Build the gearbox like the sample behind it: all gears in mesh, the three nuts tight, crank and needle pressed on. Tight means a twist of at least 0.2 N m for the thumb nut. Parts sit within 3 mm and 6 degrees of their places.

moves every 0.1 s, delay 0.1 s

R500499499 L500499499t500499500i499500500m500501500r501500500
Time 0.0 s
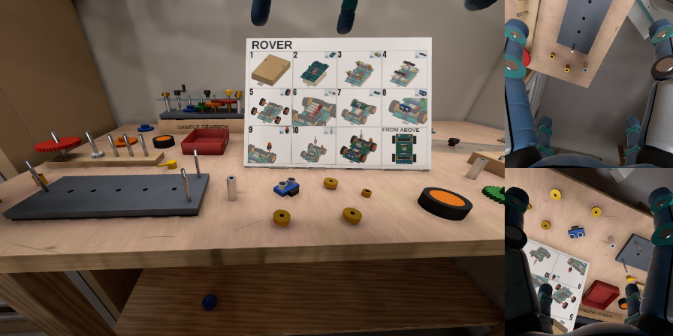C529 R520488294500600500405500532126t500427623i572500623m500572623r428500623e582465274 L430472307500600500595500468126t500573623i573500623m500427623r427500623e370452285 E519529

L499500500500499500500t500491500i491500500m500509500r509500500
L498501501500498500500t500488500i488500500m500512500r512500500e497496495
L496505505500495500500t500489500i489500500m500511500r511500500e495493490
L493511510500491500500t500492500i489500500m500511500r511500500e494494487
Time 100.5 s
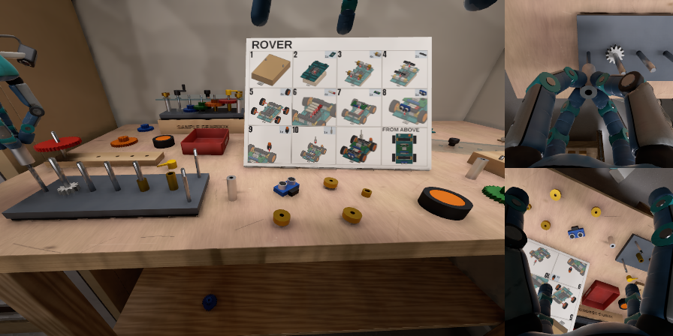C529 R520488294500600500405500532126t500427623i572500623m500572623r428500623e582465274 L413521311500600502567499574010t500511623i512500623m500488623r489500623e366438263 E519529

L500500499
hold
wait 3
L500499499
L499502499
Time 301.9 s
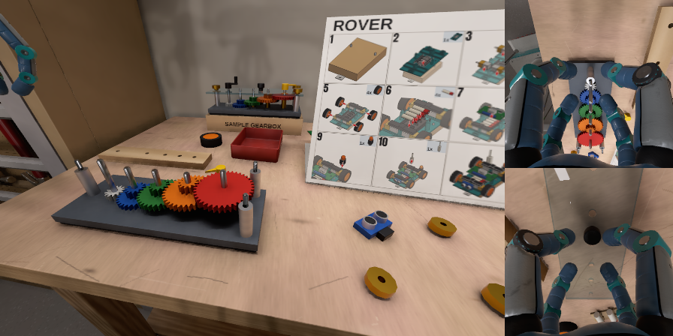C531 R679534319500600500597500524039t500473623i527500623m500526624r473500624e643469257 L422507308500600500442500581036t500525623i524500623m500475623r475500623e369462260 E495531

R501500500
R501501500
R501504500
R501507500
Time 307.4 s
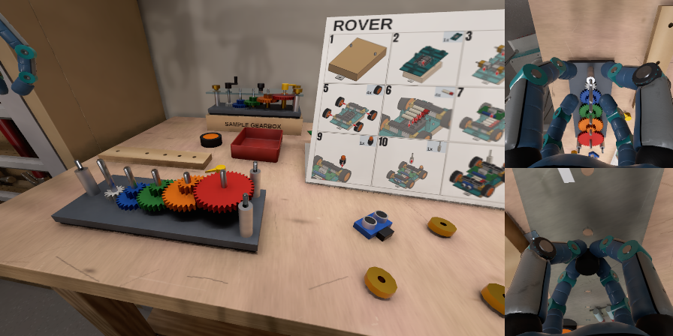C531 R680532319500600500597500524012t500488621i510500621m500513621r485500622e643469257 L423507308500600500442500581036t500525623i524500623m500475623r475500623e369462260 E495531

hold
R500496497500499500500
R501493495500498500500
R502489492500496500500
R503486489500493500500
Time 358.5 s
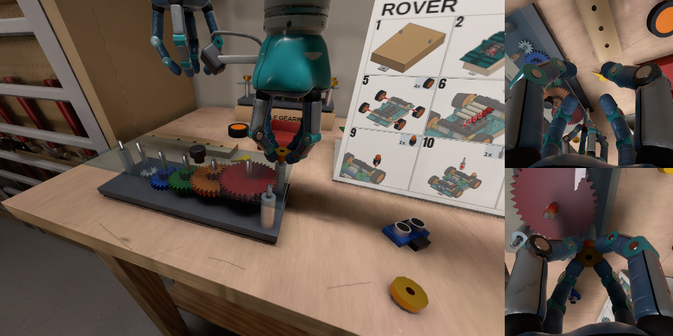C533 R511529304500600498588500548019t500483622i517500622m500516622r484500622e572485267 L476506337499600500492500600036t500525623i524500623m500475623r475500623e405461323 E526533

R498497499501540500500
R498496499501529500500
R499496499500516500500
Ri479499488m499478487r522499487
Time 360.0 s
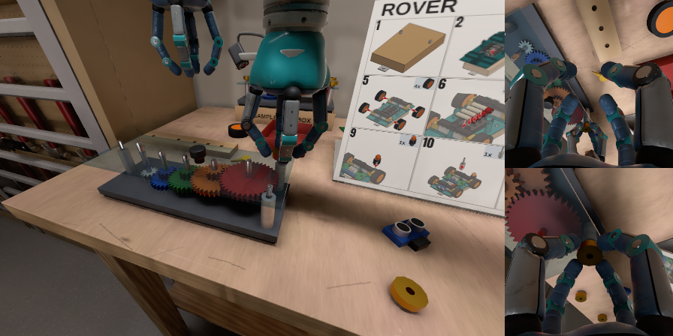C532 R509527304500600498600500495027t500480623i520500622m500520623r481500622e568487266 L474505337499600500493500600036t500525623i524500623m500475623r475500623e403460324 E526533

Ri502500500m500502500r497500500
Rt500498500i502500501m500502501r497500501
Ri502500501m500502501r497500501
Rm500502501
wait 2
Ri501500500m500501500
R500498499500494500500
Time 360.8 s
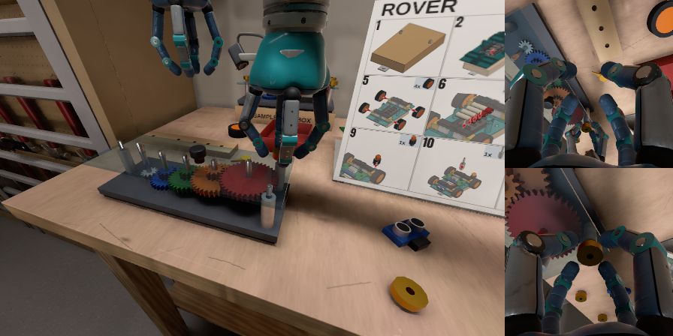C532 R509527304500600498600500495033t500477623i523500623m500523623r476500623e568487266 L474505337499600500493500600036t500525623i524500623m500475623r475500623e403460324 E526533

R500499499500482500500t500499501e502494501
R499499499500469500500
R499498499500457500500
R499498499500451501500
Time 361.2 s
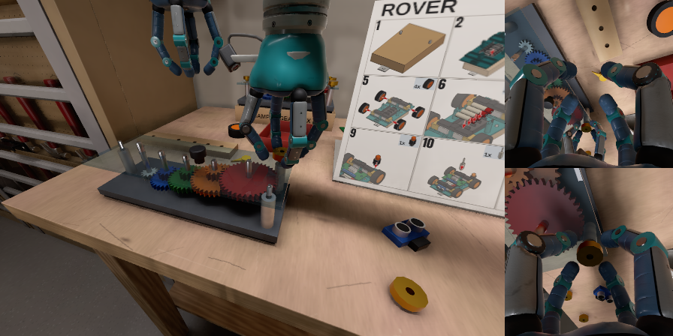C532 R509528304501600498598500521035t500476623i524500623m500524623r476500623e569485266 L474505337499600500493500600036t500525623i524500623m500475623r475500623e403460324 E526533

R500498499500449501500
R501498500500448501500
R500498500500448500500
R500498500500448500500
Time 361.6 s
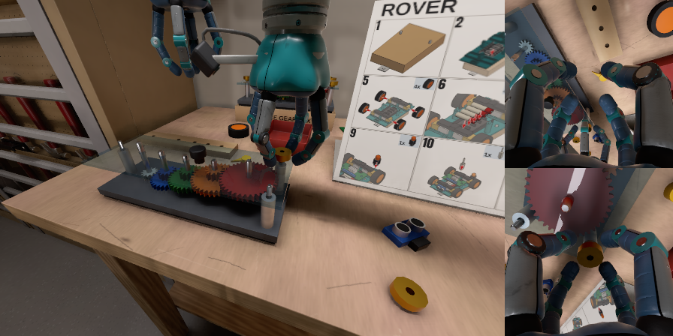C532 R509528304500600499556501583035t500476624i524500623m500524623r476500623e570483267 L474505337499600500493500600036t500525623i524500623m500475623r475500623e403460324 E526533

R499499499499448501500
R499499499499448501500e502492501
R499498499500448501500
R500498499500448501500
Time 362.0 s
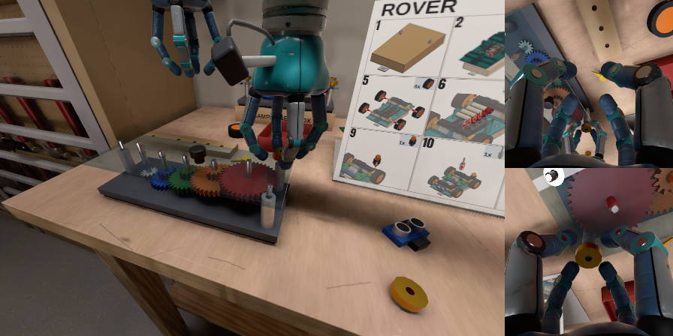C532 R509528304500600498482502598035t500476624i524500623m500524623r476500623e570480267 L474505337499600500493500600036t500525623i524500623m500475623r475500623e403460324 E526533

R500498499500448500500
R500498500500448500500
R500498500500448501500
R501498499500448501500
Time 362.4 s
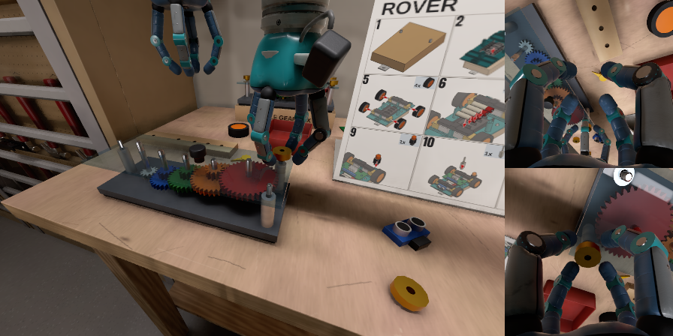C533 R511529304501600499418501557035t500476624i524500623m500524623r476500623e572479268 L476506337499600500492500600036t500525623i524500623m500475623r475500623e405461323 E526533

R501498499500448500500
R500498499500449500500
R499498499499448501500e500494500
R499498499499448501500e500493500
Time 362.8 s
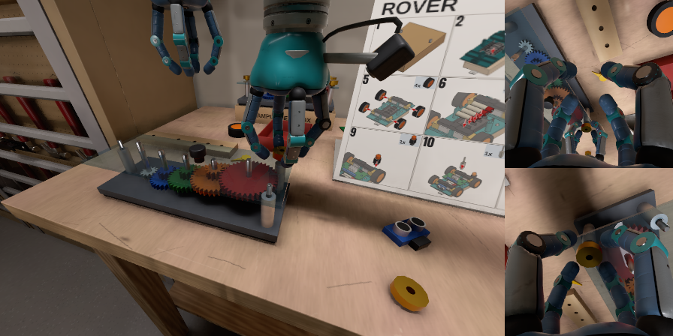C533 R511529304501600499402500483035t500476624i524500623m500524623r476500623e573478268 L476506337499600500492500600036t500525623i524500623m500475623r475500623e405461323 E526533

R499498499500448501500
R499499499500448501500
R499498499500448501500
R500498499500448500500
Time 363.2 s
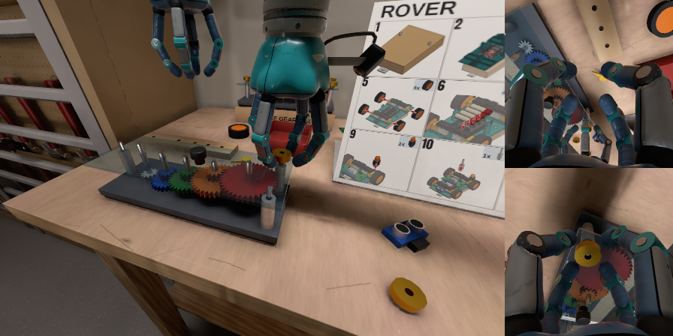C532 R509528304500600498442499418035t500476624i524500623m500524623r476500623e571476268 L474506337499600500493500600036t500525623i524500623m500475623r475500623e403460324 E526533

R500497499500448500500
R499498500500448501500
R499498500500448501500
R500498499500453501500
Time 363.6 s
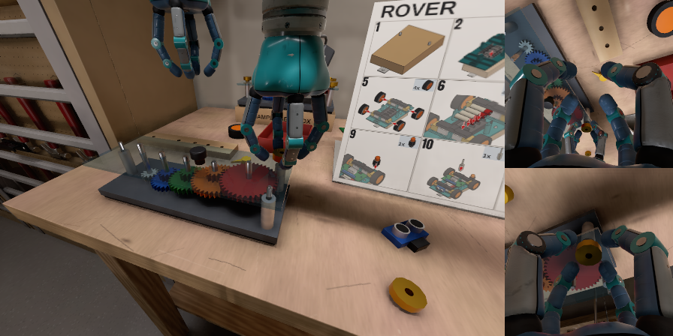C532 R509528304501600498517498401035t500476624i524500623m500524623r476500623e570475268 L474506337499600500493500600036t500525623i524500623m500475623r475500623e403460324 E526533

R500498499500463501500
R500499499500476500500
R500499499500489500500
hold
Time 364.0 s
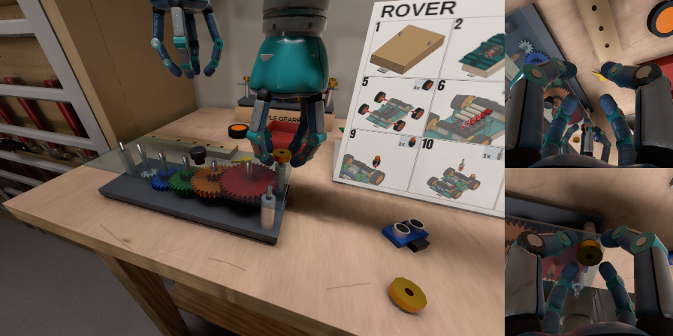C532 R509528304500600498566499425035t500476624i524500623m500524623r476500623e571475268 L474505337499600500493500600036t500525623i524500623m500475623r475500623e403460324 E526533

hold
Rt500505500i496500500m500496500r504500500
Rt500506500m500495500r505500500
Rt500506500i495500500m500495500r505500500
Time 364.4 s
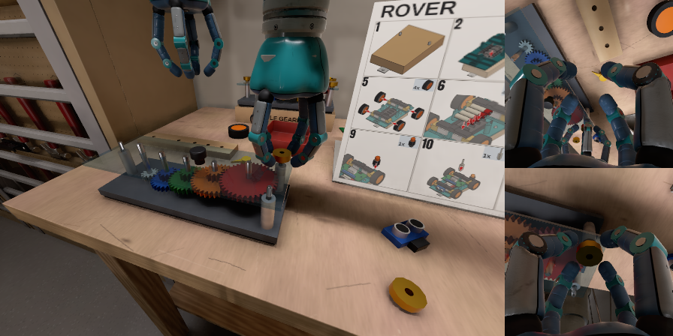C532 R509528304500600498568499427031t500478624i523500623m500523623r478500623e571475268 L474505337499600500493500600036t500525623i524500623m500475623r475500623e403460324 E526533

Rt500506500i495500500m500495500r505500500
Rt500506500i495500500m500495500r505500500
R499498499t500501499i495500500m500495500r505500500
Rt500505498i496500498m500495498r504500498
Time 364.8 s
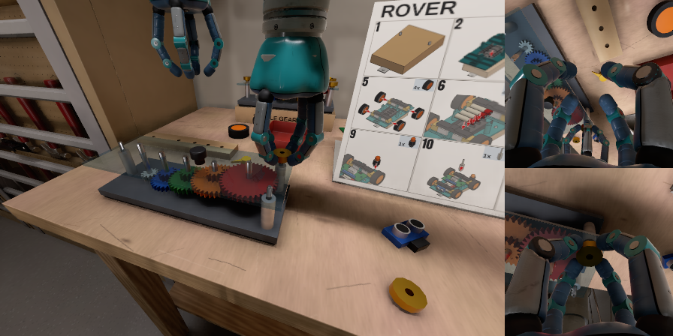C532 R509528304500600499568499427022t500483624i519500624m500518624r483500624e571475268 L474505337499600500493500600036t500525623i524500623m500475623r475500623e403460323 E526533

Rt500512494i486500493m500486493r513500493
Rt500518491i478500487m500478487r521500487
Rt500519489i476500486m500476485r523500486
R500498499t500513493i483500491m500483491r516500492
Rr515500492
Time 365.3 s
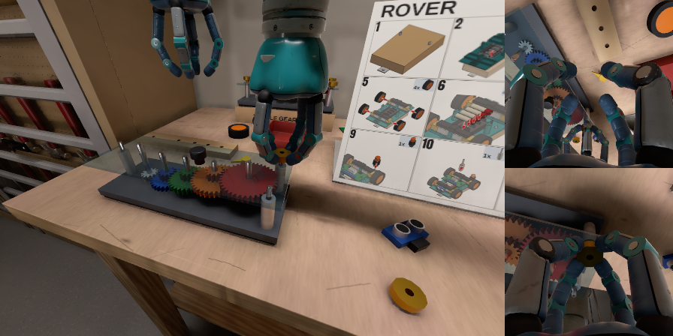C532 R509528304500600498568499427019t500484623i517500623m500516623r485500622e571475268 L474506337499600500493500600036t500525623i524500623m500475623r475500623e403460323 E526533

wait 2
R500498499500502500500
R500498499500511500500e500496501
R499498499500522499500
R499498499500535499500
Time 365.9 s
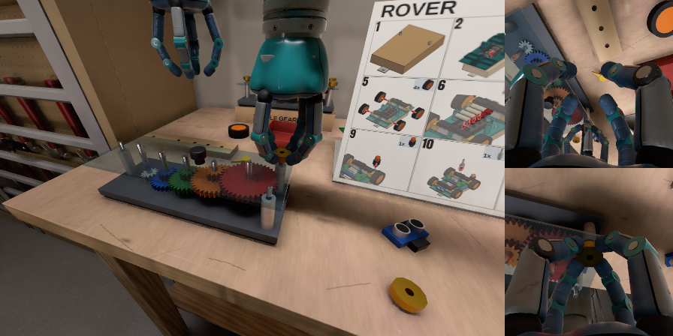C532 R509528304500600498563499422019t500484623i517500623m500516623r484500623e571474268 L474506337499600500493500600036t500525623i524500623m500475623r475500623e403460324 E526533

R500497499500544500500
R500497498501547500500
R500497498501548499500
R499497499500549499500t500515492i481500490m500481489r518500490
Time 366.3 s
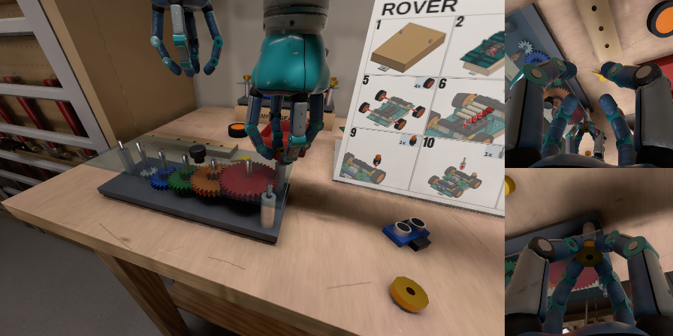C532 R509528304500600499508499400019t500484623i517500623m500516623r484500623e571474268 L474505337499600500493500600036t500525623i524500623m500475623r475500623e403460323 E526533

R499497499500549499500t500517491i479500488m500479487r520500488
R499497499500548499500t500518490i477500487m500477486r522500487e499499500
R499497498500548500500t500513493i484500491m500483491r515500492
R499497498500549500500t500514493i483500491r516500492
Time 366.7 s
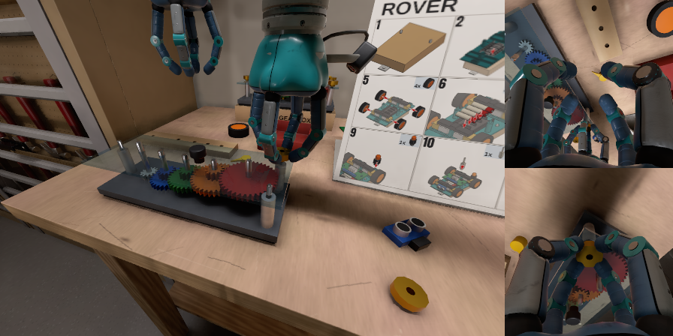C532 R509528304501600499439499421018t500484623i517500623m500516623r485500622e570475268 L474505337499600500493500600036t500525623i524500623m500475623r475500623e403459323 E526533

R499497498500549499500
R498497498500548499500t500516491i480500489m500480488r519500489
R498497498500548499500t500517490i478500487m500478486r521500487
R499497498500548500500t500518490m500477486r522500487
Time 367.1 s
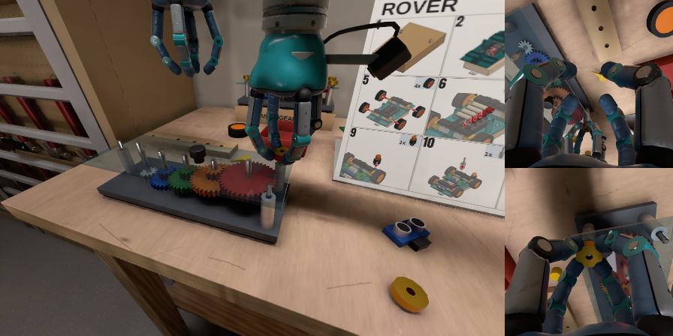C532 R509528304501600499402500482019t500484623i517500623m500516623r484500623e570477267 L474505337499600500493500600036t500525623i524500623m500475623r475500623e403459323 E526533

R499497498501549500500e500500500
R499497498501549499500i478499487
R499497498500549499500
R499497498500549500500
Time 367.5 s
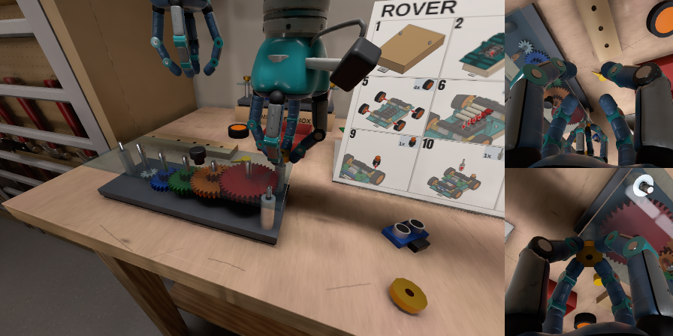C533 R511530304501600499414501552018t500484623i517500622m500516623r484500622e573479267 L476507337500600500492500600036t500525623i524500623m500475623r475500623e405461323 E526533

R499497498500548500500
R499496498500548499500
R498497498500549499500e499502500
R498497499501549499500
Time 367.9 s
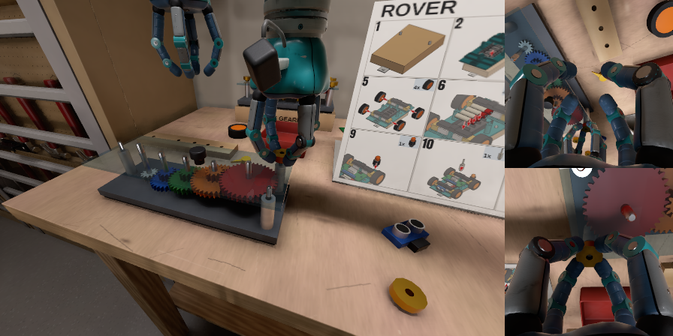C532 R509528304501600499471502596018t500484623i517500623m500516623r485500622e570481267 L474505337499600500493500600036t500525623i524500623m500475623r475500623e403460323 E526533

R498497499501548500500
R498497499500548500500
R499497498500548500500
R499497498501549499500
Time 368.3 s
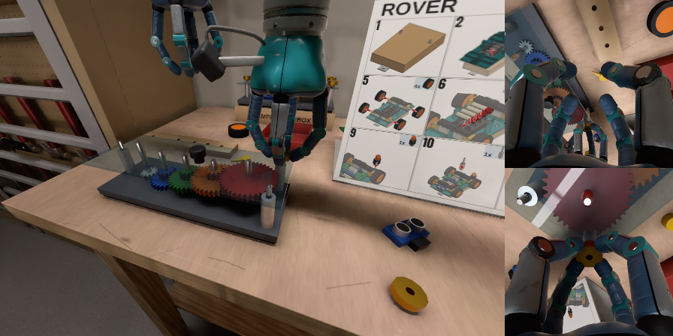C533 R511529304501600498542501591018t500484623i516500622m500516623r484500622e572483267 L476506337499600500492500600036t500525623i524500623m500475623r475500623e405461323 E526533

R499496499501549499500e499503500
R499497499500548499500e498502500
R499497499500547500500
R499497499501540500500t500513494i484499492m500483491r515499492
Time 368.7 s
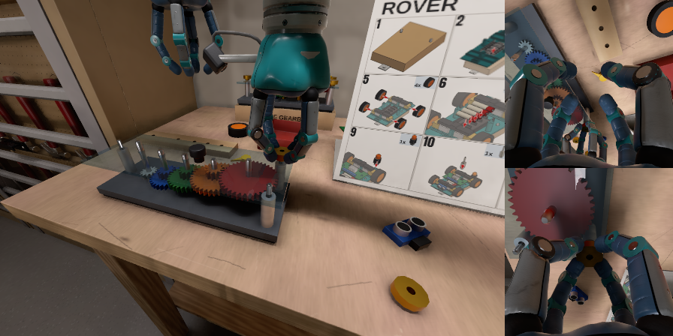C533 R511529304501600498592500540018t500484623i517500622m500516623r485500622e571485267 L476506337499600500492500600036t500525623i524500623m500475623r475500623e405461323 E526533

R499496499500529499500i484499492r515499492
R499496499500516499500i484499491r515499492
Rt500513493i484499491r515499492
hold
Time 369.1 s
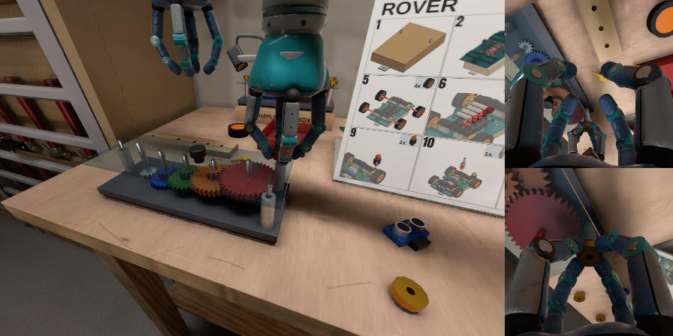C532 R509528304501600498600499495019t500484624i517500623m500517623r484500623e568486266 L474505337499600500493500600036t500525623i524500623m500475623r475500623e403459323 E526533

R499497499500500500500
Rt500510495i487499494m500487493r512499494
Rt500503498i496500498m500495498r504500498
Rt500499500i501500500m500501500r499500500
Rt500498500i502500500m500502500r498500500
Rt500497500i503500500m500503500r497500500
Rt500496500i504500500m500503500r496500500
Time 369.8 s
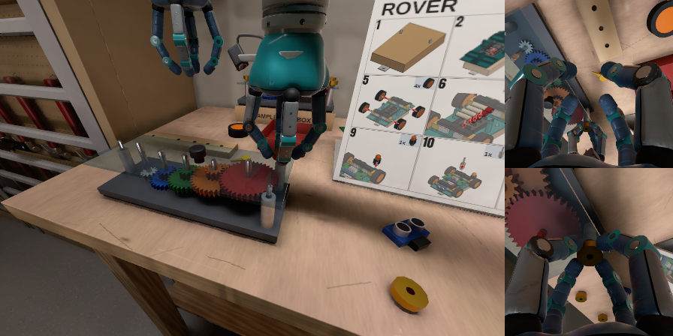C532 R509528304501600498600499495023t500483624i519500623m500519624r483500623e568486266 L474505337499600500493500600036t500525623i524500623m500475623r475500623e403460323 E526533

Rt500494500i506500500m500505500r494500500
Ri503500500
hold
hold
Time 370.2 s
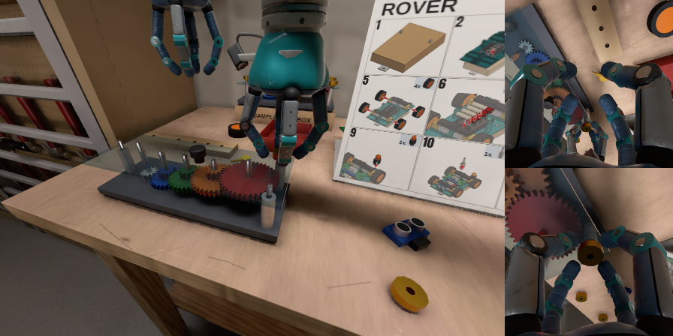C532 R509527304501600498600499495033t500477624i524500623m500523623r477500623e568486266 L474505337499600500493500600036t500525623i524500623m500475623r475500623e403460324 E526533

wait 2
R500498499
hold
R500498499500498500500
R500498499500488500500
R499499499500476500500
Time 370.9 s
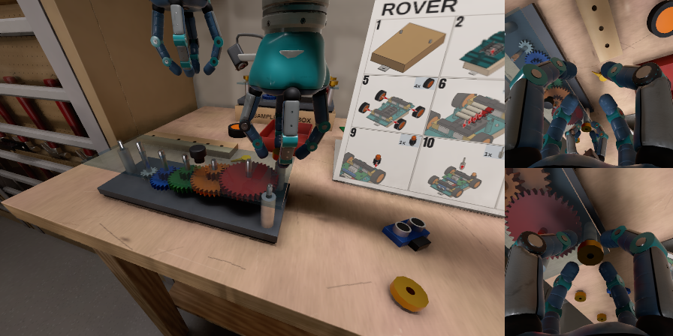C532 R509527304501600498600499498035t500476624i524500623m500525624r476500623e568486266 L474505337499600500493500600036t500525623i524500623m500475623r475500623e403460324 E526533

R499498499500463501500
R500498499500453501500
R500498500500449501500
R500498500500448501500e502490501
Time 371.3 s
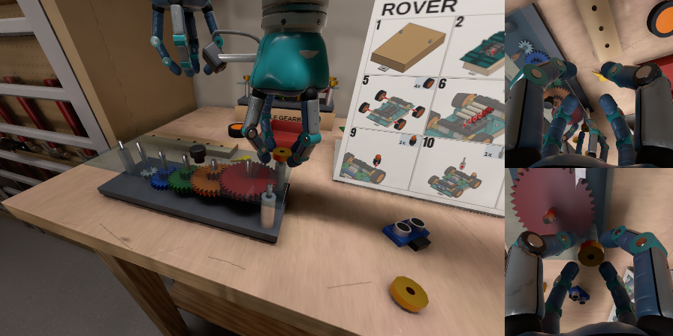C532 R509528304501600499584500555035t500476624i524500623m500525624r476500623e569484266 L474505337499600500493500600036t500525623i524500623m500475623r475500623e403460324 E526533

R501498500500448500500e502490501
R500498500500448500500e502493501
R500499499499448501500e501495501
R500497499499448501500
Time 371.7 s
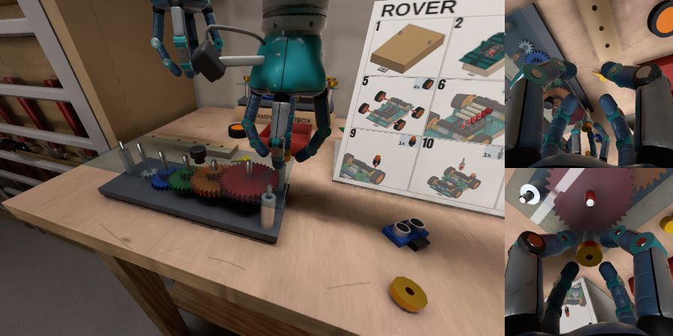C532 R509528305501600499521501598035t500476624i524500623m500525624r476500623e570481267 L474505337499600500493500600036t500525623i524500623m500475623r475500623e403460324 E526533

R500497499500448501500
R500499499500449501500
R500499500500448500500
R499498500500448500500
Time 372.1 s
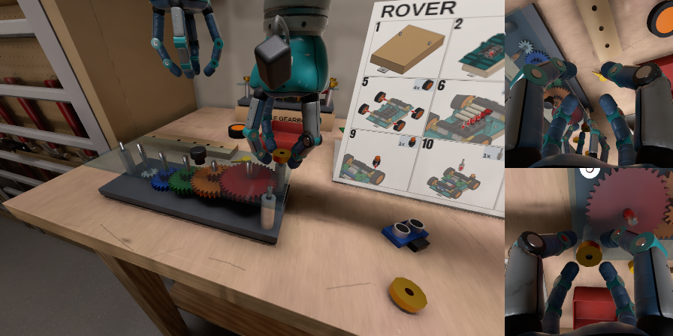C532 R509528304500600499446501584035t500476624i524500623m500525624r476500623e570479267 L474505337499600500493500600036t500525623i524500623m500475623r475500623e403460324 E526533

R499498499500448501500
R499498499500448501500
R500498499500448500500
R500498499500448500500
